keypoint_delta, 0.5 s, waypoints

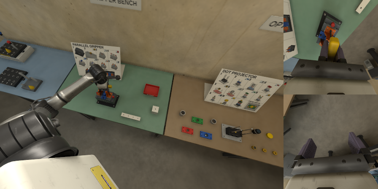R 469 532 -237, 0 100 0, 71 0 -71, 94. L -248 707 396, 0 100 0, 3 0 -100, 17. Base. Head 45 64. Camera 941, 0 90 44, 100 0 0

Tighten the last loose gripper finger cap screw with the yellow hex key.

L500507500500500509500500490
